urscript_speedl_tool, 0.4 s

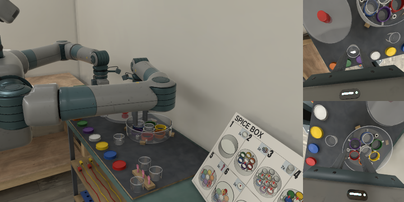R -40 550 1196, 1 100 1, 67 -1 74, 54. L -234 544 1304, 0 100 0, 40 0 -92, 46. Base. Camera 646, 1 35 94, 100 -2 0

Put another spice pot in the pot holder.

speedl(in_tool([-0.178, -0.148, -0.001, 0.01, 0.00, 0.31]), a=5) # right
rq_move(132) # right
speedl(in_tool([0.133, 0.170, -0.037, 0.00, 0.00, 0.00]), a=5) # left
rq_move(184) # left
set_base([0.000, 0.000, 0.000])
